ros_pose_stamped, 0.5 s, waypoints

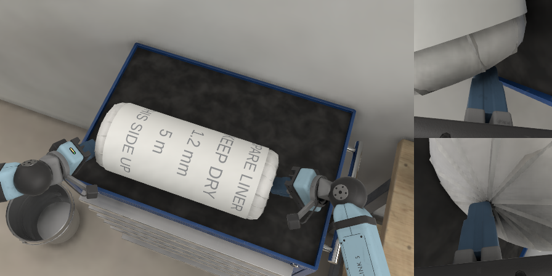R 733 -238 82, 4 79 -62, 22 60 77, 0. L 667 222 85, 78 -26 -57, -43 45 -78, 0. Camera 407 -177 1005, 38 14 -91, 34 -94 0
right_pose: {position: {x: 0.7329, y: -0.2381, z: 0.0824}, orientation: {x: -0.106, y: -0.893, z: -0.437, w: 0.032}}
right_gripper: {position: 0.0000}
left_pose: {position: {x: 0.6668, y: 0.2217, z: 0.0855}, orientation: {x: -0.407, y: 0.788, z: -0.332, w: 0.321}}
left_gripper: {position: 0.0000}

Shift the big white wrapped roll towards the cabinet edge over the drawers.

right_pose: {position: {x: 0.7322, y: -0.3033, z: 0.0943}, orientation: {x: -0.108, y: -0.892, z: -0.439, w: 0.032}}
left_pose: {position: {x: 0.6656, y: 0.1821, z: 0.0859}, orientation: {x: -0.407, y: 0.790, z: -0.333, w: 0.316}}
